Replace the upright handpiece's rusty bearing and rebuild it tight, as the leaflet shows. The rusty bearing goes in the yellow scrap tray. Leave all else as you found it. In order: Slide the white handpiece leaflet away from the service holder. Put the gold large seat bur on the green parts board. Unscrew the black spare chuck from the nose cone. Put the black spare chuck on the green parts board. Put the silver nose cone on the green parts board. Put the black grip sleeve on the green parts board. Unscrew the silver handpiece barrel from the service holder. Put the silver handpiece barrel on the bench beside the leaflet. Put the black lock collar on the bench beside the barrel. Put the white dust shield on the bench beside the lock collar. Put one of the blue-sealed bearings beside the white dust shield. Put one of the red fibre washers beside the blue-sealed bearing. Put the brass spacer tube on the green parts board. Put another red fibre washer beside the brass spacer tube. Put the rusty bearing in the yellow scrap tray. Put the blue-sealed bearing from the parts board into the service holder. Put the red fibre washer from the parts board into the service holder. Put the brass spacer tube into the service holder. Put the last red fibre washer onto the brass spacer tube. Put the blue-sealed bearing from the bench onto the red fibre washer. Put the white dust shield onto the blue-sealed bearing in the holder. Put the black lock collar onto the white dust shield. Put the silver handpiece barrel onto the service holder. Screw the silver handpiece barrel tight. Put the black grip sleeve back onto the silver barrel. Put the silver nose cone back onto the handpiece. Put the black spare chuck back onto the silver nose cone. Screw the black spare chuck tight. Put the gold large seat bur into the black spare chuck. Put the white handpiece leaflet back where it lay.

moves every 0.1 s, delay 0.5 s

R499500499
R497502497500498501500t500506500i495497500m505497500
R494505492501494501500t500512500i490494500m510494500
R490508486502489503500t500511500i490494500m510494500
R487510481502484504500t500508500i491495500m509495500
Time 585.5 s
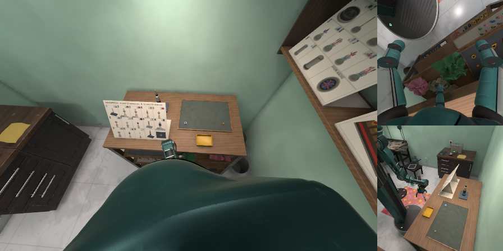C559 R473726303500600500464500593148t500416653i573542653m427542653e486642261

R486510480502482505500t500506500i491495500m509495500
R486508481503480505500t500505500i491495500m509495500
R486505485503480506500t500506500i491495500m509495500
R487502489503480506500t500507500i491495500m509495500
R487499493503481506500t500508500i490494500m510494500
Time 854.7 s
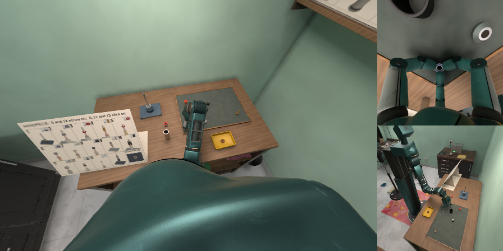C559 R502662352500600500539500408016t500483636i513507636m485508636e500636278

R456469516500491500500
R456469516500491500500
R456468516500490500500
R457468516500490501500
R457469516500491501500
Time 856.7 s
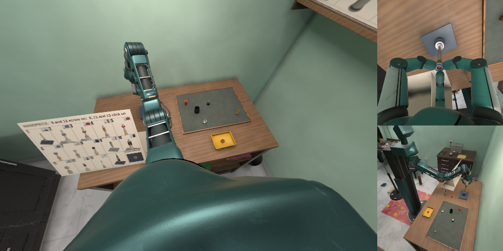C559 R436620378500600500578500438016t500483636i513507636m486508636e468598314

R501513499
R501518499
R501526499t500505497i493495495m507495495
R501530500t500504497i494496496m506495496
R501531500m506495496
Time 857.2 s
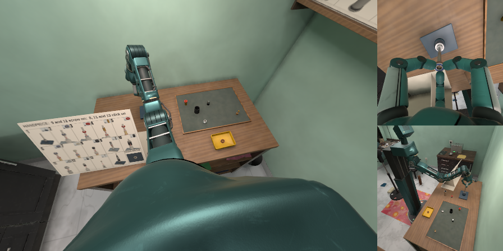C559 R436623378500600500578500438016t500483636i513507636m486508636e469600313

R501531499i494496495m506495495
R501529499i494496496m506495496
R501523500i494496496m506495496
R501516500t500505497i493495495m507495495
R501508499501500500500t500504497i494496495m506495495
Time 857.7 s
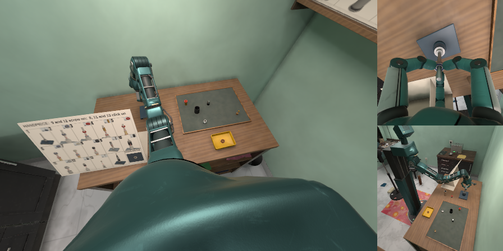C559 R436636378500600500578500437016t500483636i513507636m485508636e470606310

Rt500505497i493495495m507494495
Ri492495494m508493494
Rt500504498i495496496m506495496
Rt500503498i495497497m505496497
Rt500501499i498499499m502499499
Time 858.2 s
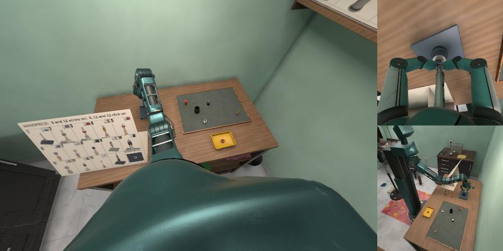C559 R436646378500600500578500437016t500483636i513507636m485508636e471610308

Rt500499500i501500500m499500500
Rt500498500i501501500m499501500
Rt500498500i502501500m498501500
Rt500496500i505503500m496502500
Rt500493500i509505500m493504500
hold
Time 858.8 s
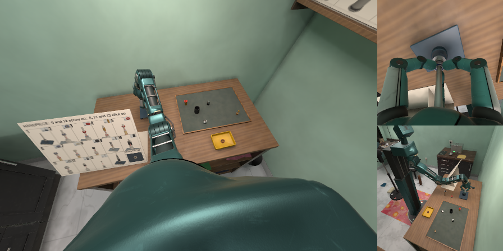C559 R436646378500600500578500438016t500482636i513507636m485508636e471610307

hold
hold
R500498499
R500489499
R500477499
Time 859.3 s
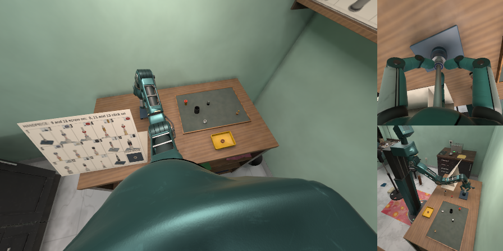C559 R436646378500600500578500437030t500476636i519511636m480512636e471610307

R500463499
R501454499
R501452499
R502456499t500501500
R507467500m501500500
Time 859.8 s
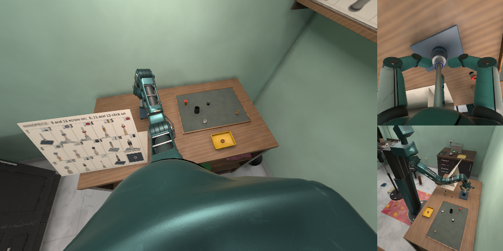C559 R436644378500600500578500438035t500474636i522513636m477513636e471608308

R514478502
R526492505
R535503507
R544514509
R547521510
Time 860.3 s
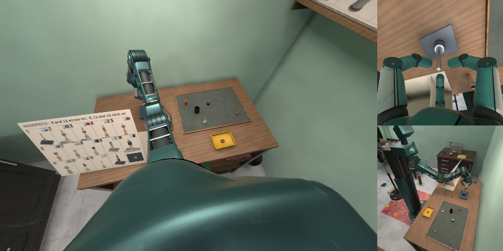C559 R437622378500600501578500438035t500474636i522513636m477513636e469599314

R549525510
R548526510
R548527510
R548526510
R548526509
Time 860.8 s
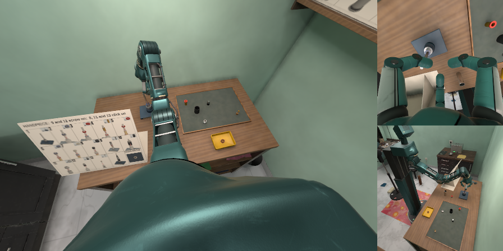C559 R453622382500600500578500438034t500475636i522513636m478513636e480601316

R547526509
R542526508
R534525507
R521522504
R509518501
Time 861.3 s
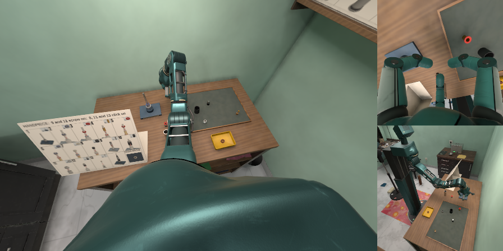C559 R477635388500600500578500438034t500475636i522513636m478513636e494604315

R502511499
hold
hold
hold
Rt500498503i502501503m498501503
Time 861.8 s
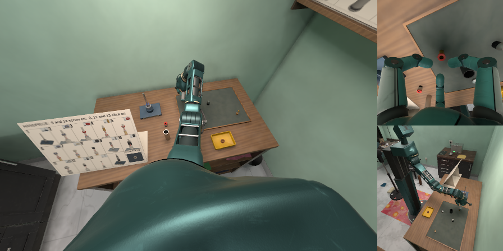C559 R494648391500600500578500438034t500475636i522513636m478513636e501603315

Rt500486511i512507512m488507512
Rt500469516i530518517m469518517
Rt500454513i541523513m459524513
Rt500461505i536521504m464521504
hold
Rt500488498i510506498m490506498
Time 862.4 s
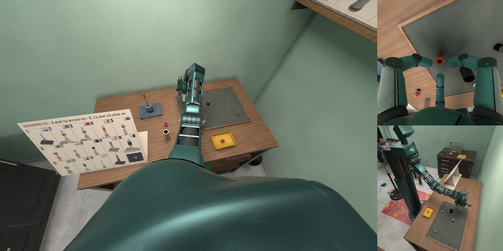C559 R494650391500600500578500438043t500470641i526515641m474515641e501604315

hold
Ri501501499
hold
Rt500511500i495497500m505497500
R501501499t500514500i491495500m510494500
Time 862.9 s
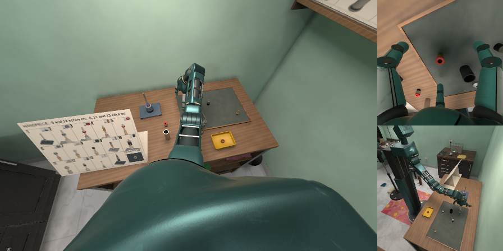C559 R494650391500600500578500438147t500420653i572541653m429541653e501604315

Rt500511500i490494500m510494500
R500501499t500506500i491495500m509495500
R500501499t500504500i491495500m510494500
Rt500504500i491495500m510494500
R500501498t500505500i491495500m510494500
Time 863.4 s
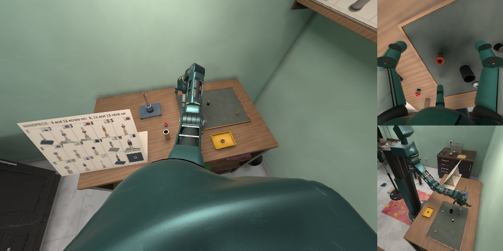C559 R494650391500600500578500438137t500426652i568539653m432539653e501604315

R500501498t500507500i491495500m510494500
R500502499t500508500i490494500m510494500
Rt500508500i490494500m510494500
R500501499t500508500i490494500m510494500
Rt500508500i490494500m510494500
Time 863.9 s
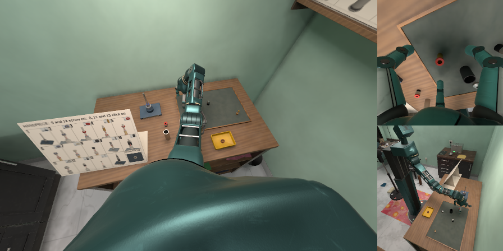C559 R494651391500600500578500438108t500435653i553531653m448530653e501604315

R501501498t500508500i489494500m511494500
R501501499t500510500i489494500m511494500
R500503499t500512500i489494500m511494500
R500504499t500512500i490494500m505497500
R500505498t500512500i495497500m505497500
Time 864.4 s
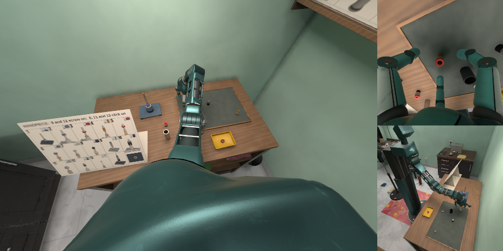C559 R494651391500600500578500438076t500448653i538522653m463521653e501604315

Rt500512500i497498500
Rt500502499i495497498m505497498
Rt500504498i491495496m509495496
Rt500505500i496498500m504498500
Rt500503501i498499501
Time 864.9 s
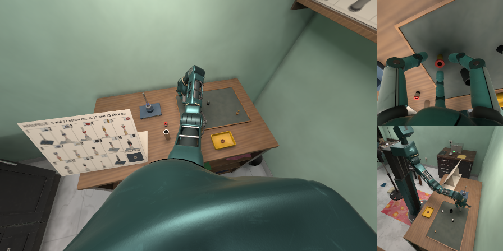C559 R494653391500600500578500438043t500465653i523514653m475514653e501605314

Rt500503501i499499502m501500502
Rt500504500i497498500m503498500
Rt500505500i496498500m504498500
Rt500505500i496498500m504498500
Rt500505500i496498500m504498500
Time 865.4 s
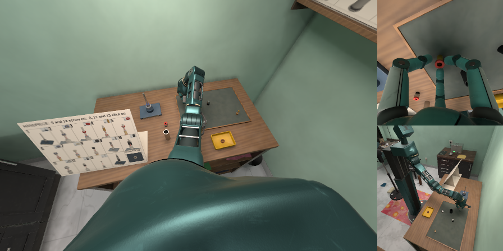C559 R494653391500600500578500438028t500474652i518510652m482510652e501605314

Rt500505500i496498500m504498500
Rt500502499i497498498m503498498
Rt500506497i492495495m508495495
Rt500510495i487493492m513492492
R500500499t500511495
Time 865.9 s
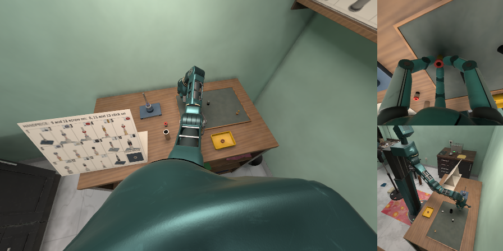C559 R494653391500600500578500438018t500480653i513508653m486508653e501605314

hold
R499494499m513492493
R497484498
R489475497
R477470493
R466468491
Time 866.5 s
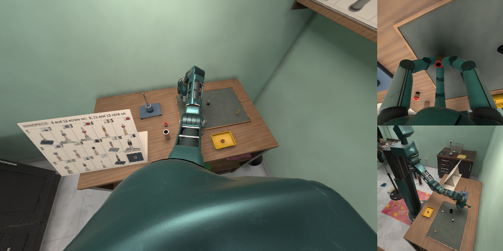C559 R494653391500600500578500438015t500481652i511507651m487507652e501605314

R459467489
R457467489
R457467489
R457467489
R457466489
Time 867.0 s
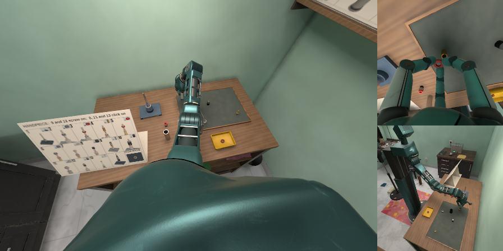C559 R488643390500600501578500438015t500481652i511507651m487507652e497605315

R456468488
R454472488
R453479488
R453489488
R459497489
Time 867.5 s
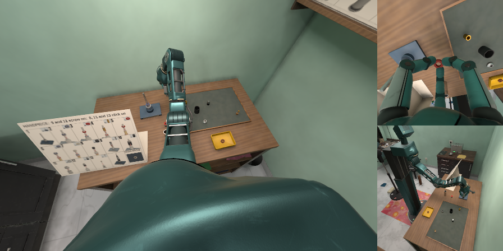C559 R466626385500600501578500438015t500481652i511507651m487507652e485601316

R470500492
R483501495
hold
R500500499
Rt500511495m512491493
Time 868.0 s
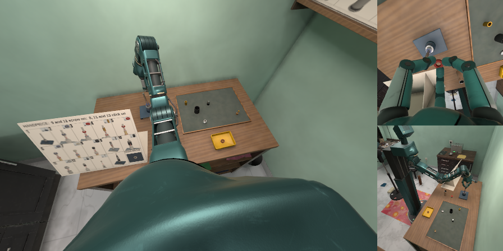C559 R442616379500600500578500437015t500481652i511507651m487507652e471596316

Ri490494495m512491493
R501503498500500501500m512491493
R502509498500500503500m512491493
R503514498500500504500i489494494m512491493
R503514499500500503500m512491493
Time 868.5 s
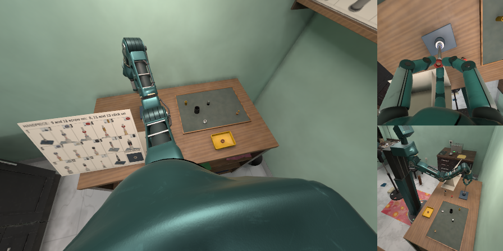C559 R436616378500600500578500437015t500481652i511507651m487507652e468596315

R502512499m512491493
R501512499m512491493
R500516499m512491493
R501524499500500500500m512491493
R501529500m512491492
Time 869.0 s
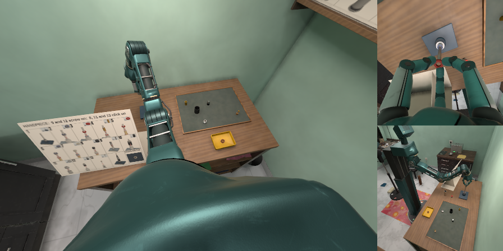C559 R436620378496600500578503437015t500481652i512507652m487507652e470600314

R501529500m512491492
R501528499m513491493
R501527499i490494495m513490493
R501524500m512490493
R501517499m513490492
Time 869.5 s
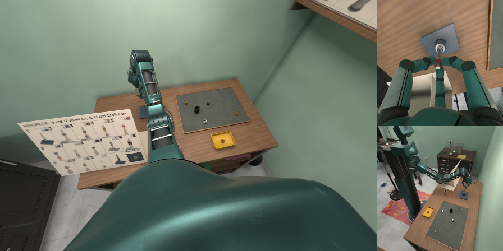C559 R437629378496600500578503438015t500481652i511506652m487508652e471605311

R501509499m513490492
Rm513490492
Rm513490492
Rm513490492
Rm513490492
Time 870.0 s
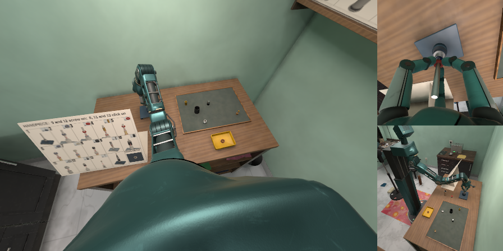C559 R437642378496600500578503438015t500481652i511506652m487508652e472610308

Rt500506497i495497497m506495496
Rt500499500i499500500m501500500
Ri501500500m499500500
Rt500499500i501501500m499501500
Rt500498500i502501500m498501500
R500500499t500498500i503502500
Rt500494500i509505500m493504500
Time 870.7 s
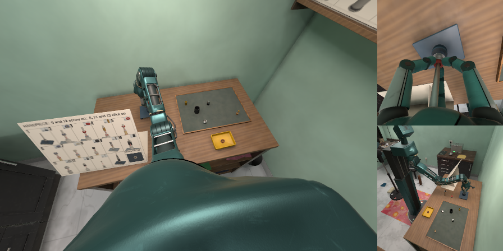C559 R437643378496600500578503438015t500481652i511506652m486508652e473610308

R500500499t500496500
Rt500499500m495503500
Rm498501500
R500494499
R500484499
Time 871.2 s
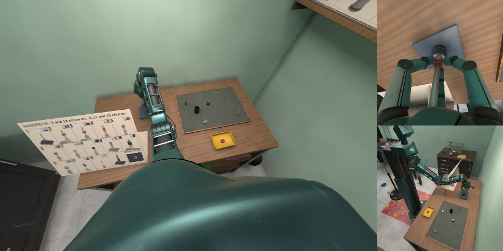C559 R437644378496600500578503438022t500477652i514508652m484509653e472610308

R500469499
R501456499
R501450499
R501450499
R503458499t500501500i499499500m502499499
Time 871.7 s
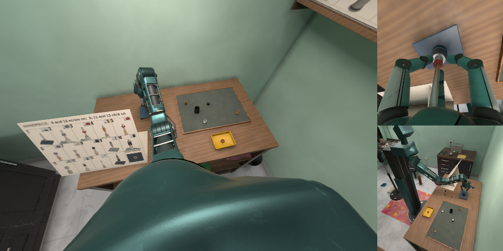C559 R437642378496600500578503438033t500475652i521512652m478513653e472609308

R509469500t500505498i494497498m507496497
R519484503t500501500i499500500m502499500
R530497506500501499500t500504498i495497498m505497498
R539509508t500499501i501501501m498501501
R546520509
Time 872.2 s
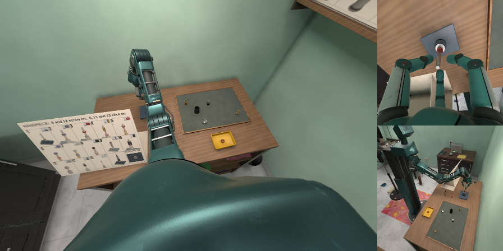C559 R437620378495600500578504438033t500475652i521512652m478513653e470599315

R549526510500500499500
R549529510
R547529510500500499500
R547530510500500499500
R547530510
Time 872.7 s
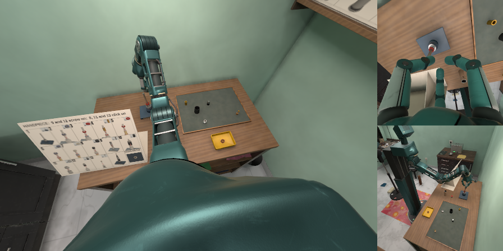C559 R450616381496600500578503437026t500478652i518510651m482510651e479599317

R548530510500500498500
R545529509
R539528508
R528526506
R515522503
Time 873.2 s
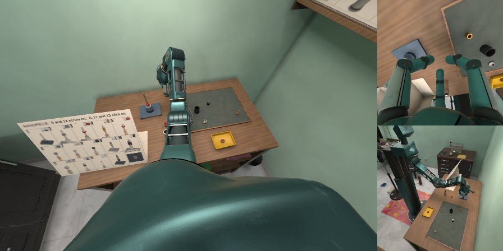C559 R475631387498600500578502437029t500477652i519511652m480511652e493603316

R506515500501500499500
R501507499
hold
hold
hold
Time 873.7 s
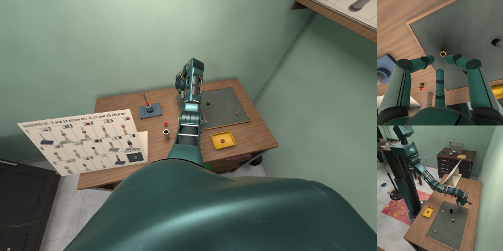C559 R494646391499600499578500437029t500477652i519511652m480511652e501603315

R500506498
R500513498
R500518498
R500518499
R500515499
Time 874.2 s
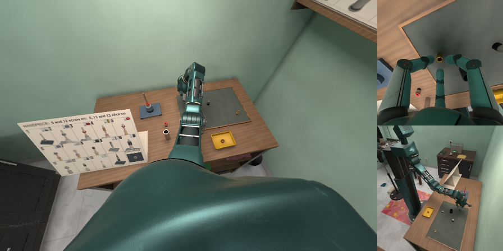C559 R495649391500600500578500437029t500477652i519511652m480511652e502604315

R500510499
hold
hold
hold
Rt500505500i496498500m503498500
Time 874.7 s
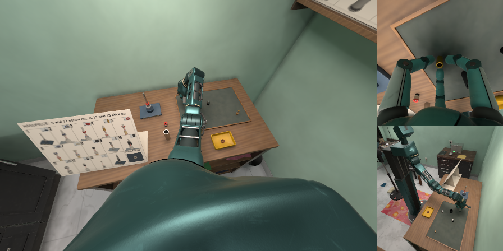C559 R494657391500600500578500437029t500477652i519511652m480511652e501605314

hold
Rt500505500i496498500m504498500
Rt500505500i496498500m504498500
Rt500505500i496498500m504498500
Rt500505500i496498500m504498500
Rt500505500i496498500m504498500
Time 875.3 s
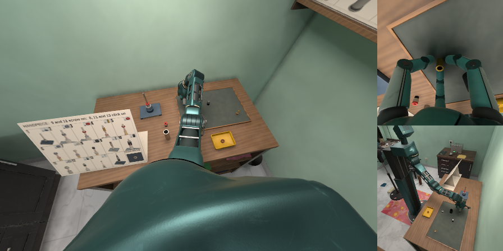C559 R494658391500600500578500437025t500480653i518510652m482511652e501606314

Rt500501499i499499499m501499499
Rt500505497i494496496m506496496
Rt500509495i489494493m511493493
Rt500511494i487492492m514492492
hold
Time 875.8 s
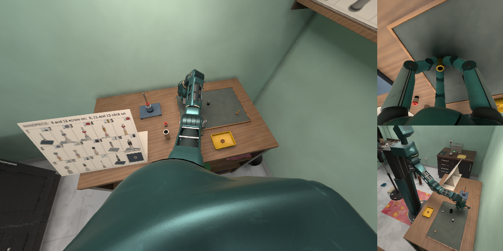C559 R494658391500600500578500437013t500487653i513507653m486508653e501606314

hold
hold
R499489498t500509496
R495477498
R485466496
